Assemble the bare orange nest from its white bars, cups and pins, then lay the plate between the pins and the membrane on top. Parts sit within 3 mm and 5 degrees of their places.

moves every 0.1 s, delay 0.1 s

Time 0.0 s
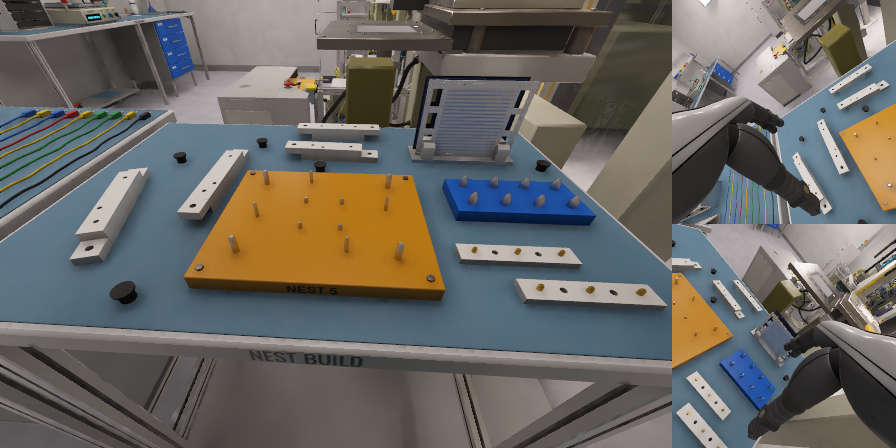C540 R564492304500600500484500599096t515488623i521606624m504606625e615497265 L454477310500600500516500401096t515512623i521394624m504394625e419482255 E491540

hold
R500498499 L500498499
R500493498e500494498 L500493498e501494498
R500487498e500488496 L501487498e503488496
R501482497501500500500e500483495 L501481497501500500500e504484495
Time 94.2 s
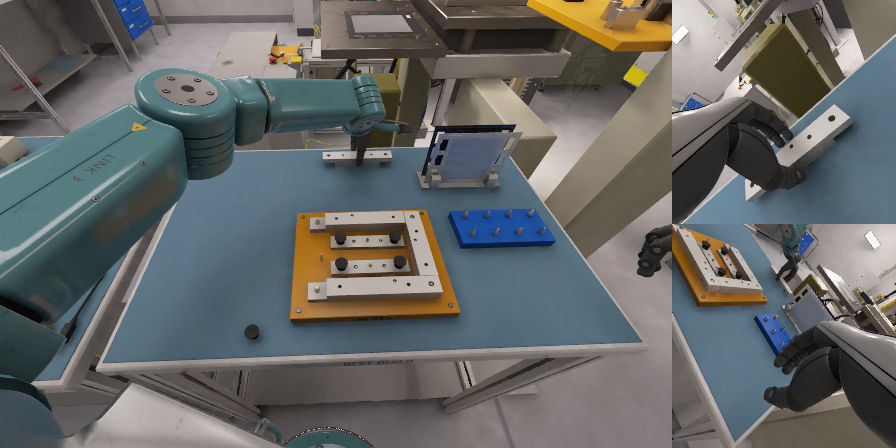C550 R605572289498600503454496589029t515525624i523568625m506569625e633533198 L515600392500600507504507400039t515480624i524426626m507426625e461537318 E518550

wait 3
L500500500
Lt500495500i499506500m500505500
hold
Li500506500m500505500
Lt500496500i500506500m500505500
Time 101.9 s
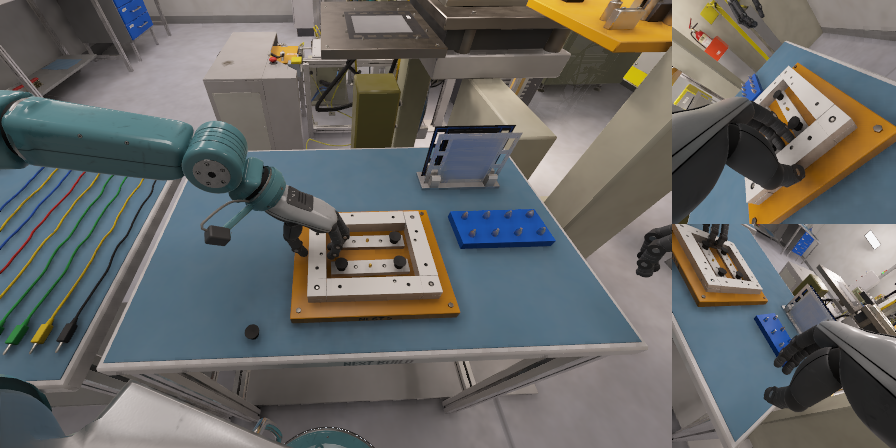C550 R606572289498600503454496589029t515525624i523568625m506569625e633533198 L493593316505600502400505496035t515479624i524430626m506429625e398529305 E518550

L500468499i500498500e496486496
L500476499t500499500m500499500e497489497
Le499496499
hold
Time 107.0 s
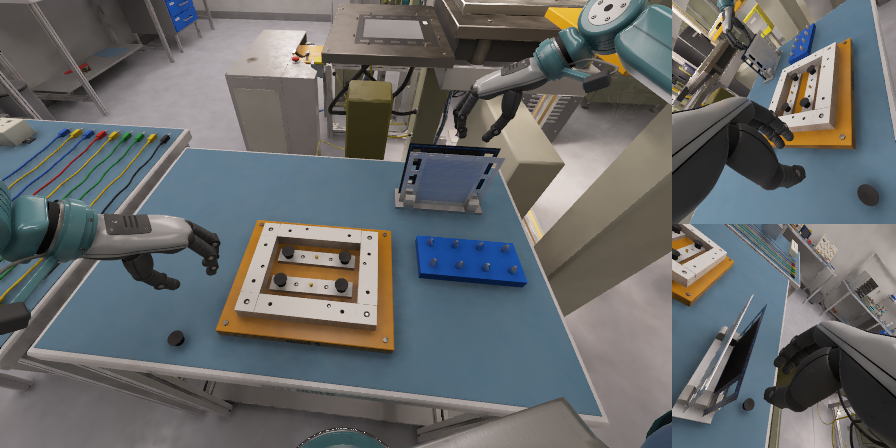C550 R571577373496600500407496537029t515525624i523568625m506569625e609537298 L448584298503600504418505444036t515479624i524428626m506428625e373525237 E486550

R503553510
R502540504
R501521501
R501507500
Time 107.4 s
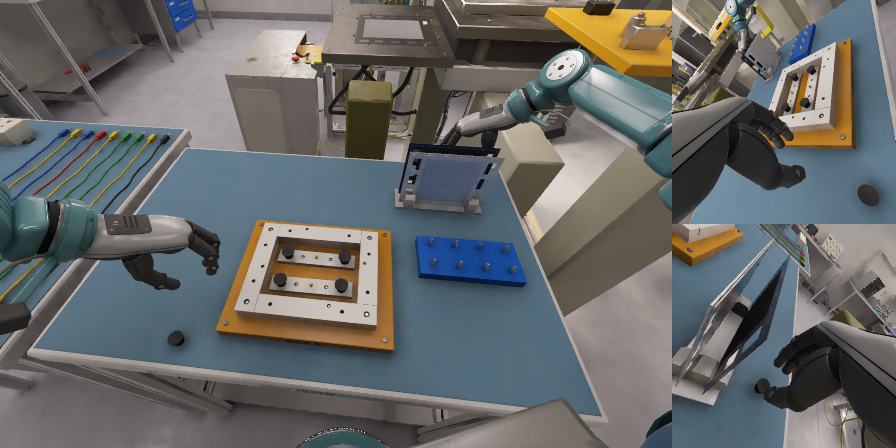C550 R572594376497600501407496536029t515525624i523568625m506569625e606543300 L448584298504600504418505444036t515479624i524428626m506428625e373525237 E486550

hold
hold
R501508500
R501516499
R500517499
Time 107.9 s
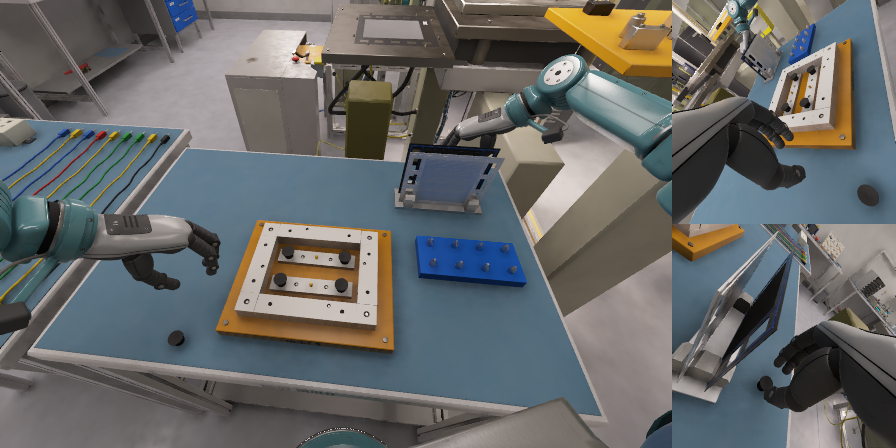C550 R572596376497600501407497536029t515525624i523568625m506569625e606544300 L448584298504600504418505444036t515479624i524428626m506428625e373525237 E486550

R500513500
R500507501
hold
R500500500
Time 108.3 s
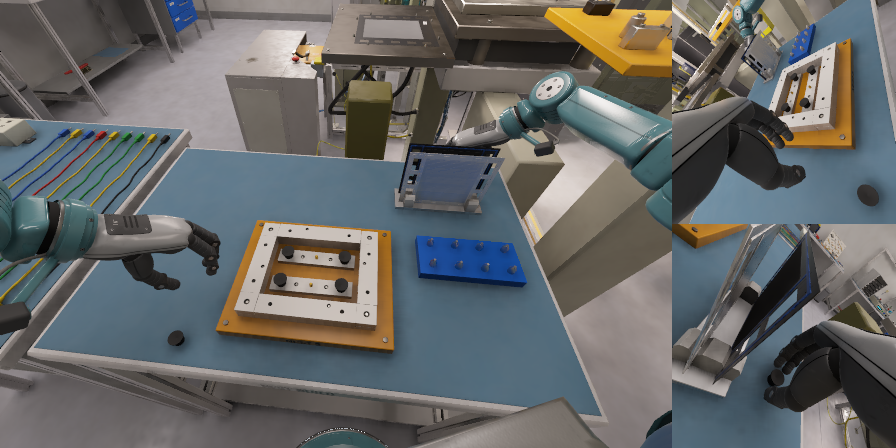C550 R572601376497600501407497536029t515525624i523568625m506569625e605547300 L448584298504600504418505444036t515479624i524428626m506428625e373525237 E486550

hold
hold
R500501499
R500502499
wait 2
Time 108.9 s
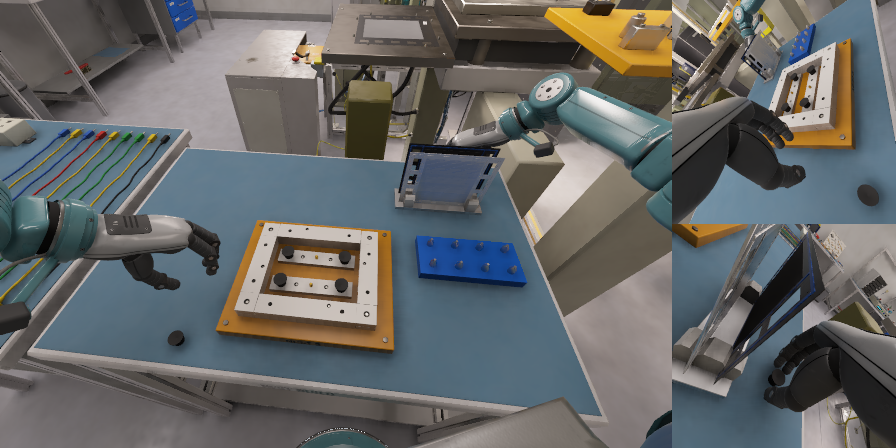C550 R572602375497600501407497536029t515525624i523568625m506569625e605547300 L448584298504600504418505444036t515479624i524428626m506428625e373525237 E486550

hold
Rt500506500i500495500m500495500
hold
Rt500506500i500495500m500495500
Rt500505500i500495500m500495500
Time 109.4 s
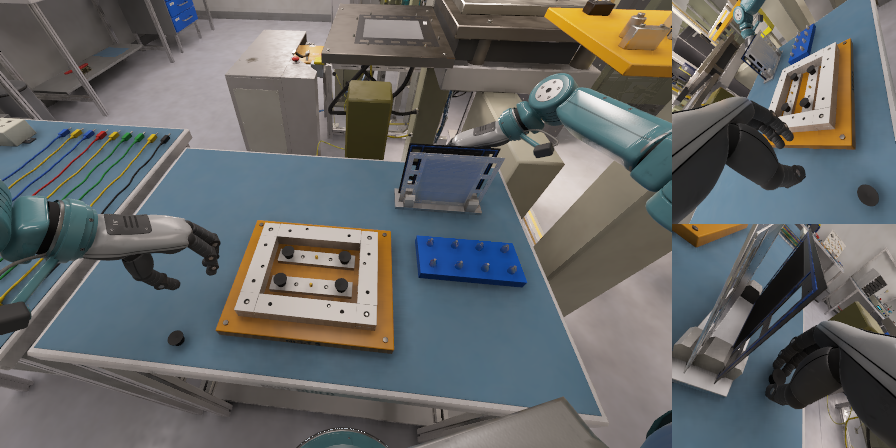C550 R572602375497600501407497536019t515530624i523564625m506564625e605547300 L448584298504600504418505444036t515479624i524428626m506428625e373525237 E486550

Rt500505500i500495500m500495500
Rt500501500i500499500m500499500
Rt501505498i500499499m500499499
Ri500499499
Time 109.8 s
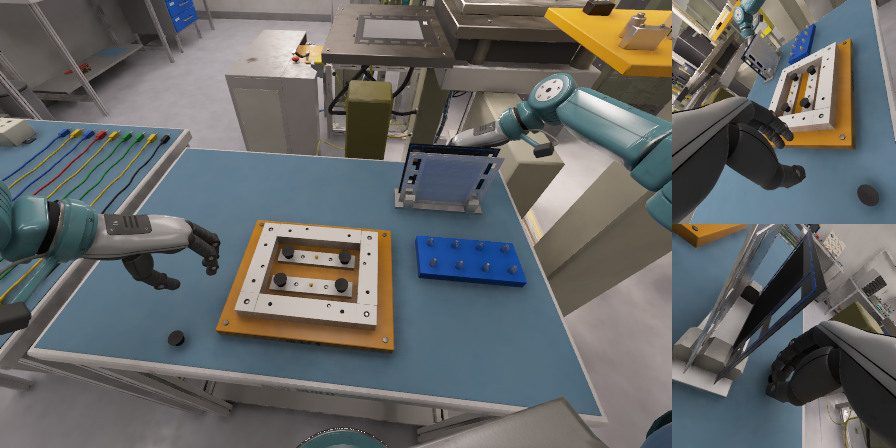C550 R572602375497600501407497536016t515531625i524562626m507562626e605547300 L448584298504600504418505444036t515479624i524428626m506428625e373525237 E486550

Rt501507498i500496499m500496499
Rt500504499
R500498500
R500494500
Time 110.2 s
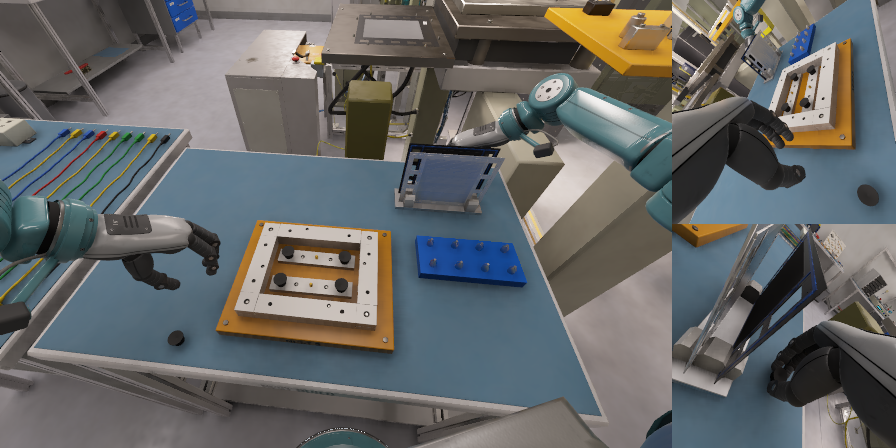C550 R572602375497600501407497536013t515533624i524560625m507561626e605547300 L448584298504600504418505444036t515479624i524428626m506428625e373525237 E486550

R500490499
R500487499
R500488500
hold
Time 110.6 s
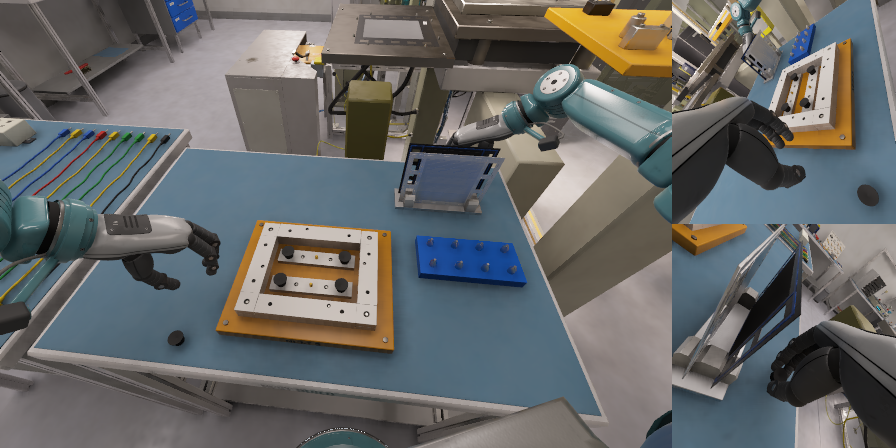C550 R572597375497600502407497536013t515533624i524560625m507561626e606545299 L448584298504600504418505444036t515479624i524428626m506428625e373525237 E486550

hold
hold
R499483500
R498464499e505482498
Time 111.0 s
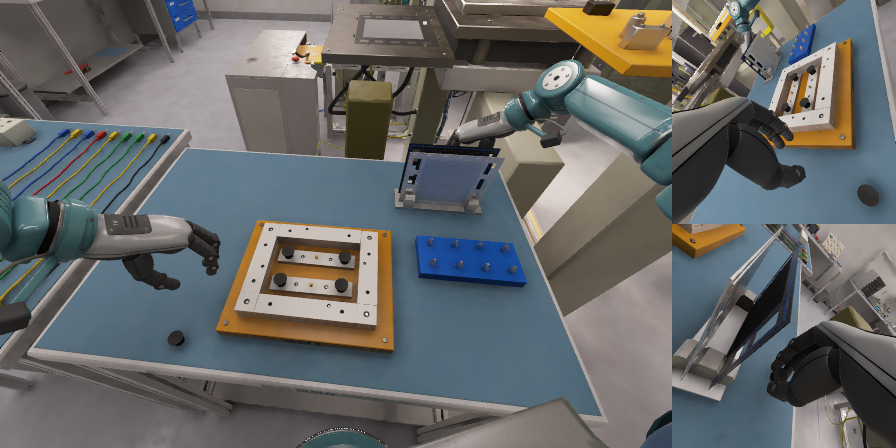C550 R572594375497600501407497536013t515533624i524560625m507561626e607544299 L448584298504600504418505444036t515479624i524428626m506428625e373525237 E486550

R495447496500499500500
R490440492500497499500
R479443483500495498500
R467453474500494497500
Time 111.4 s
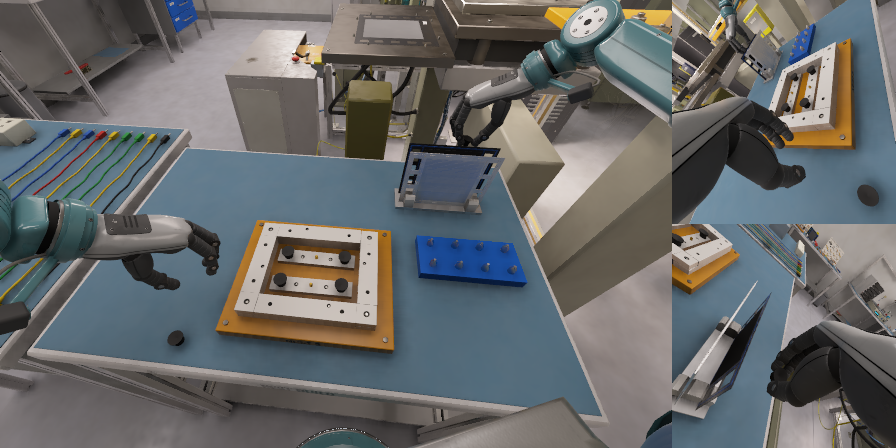C550 R569573373498600502406497533012t515533624i524560625m507561626e608536299 L448584298504600504418505444036t515479624i524428626m506428625e373525237 E486550

R456469466499493497500
R450484461499492497500e503493497
R447498460500492497500e501495499
R445508461500493498500e496499503
